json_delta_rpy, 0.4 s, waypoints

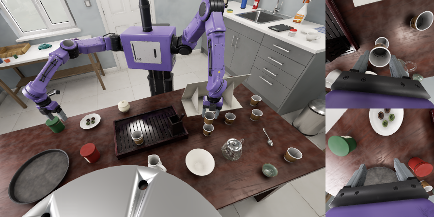R 616 -424 205, 0 0 -100, -12 99 0, 78. L 404 445 180, 0 -1 -100, -4 100 -1, 59. Base. Camera 1025 382 834, -67 -23 -70, -25 96 -8

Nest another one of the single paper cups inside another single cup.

{"right": {"position": {"x": 0.1, "y": -0.5, "z": -0.4}, "rotation": {"roll": 0.1, "pitch": -0.1, "yaw": 0.0}}, "left": {"position": {"x": -2.1, "y": 8.5, "z": -40.0}, "rotation": {"roll": 0.6, "pitch": -0.2, "yaw": -0.3}, "grip": 0.62}}
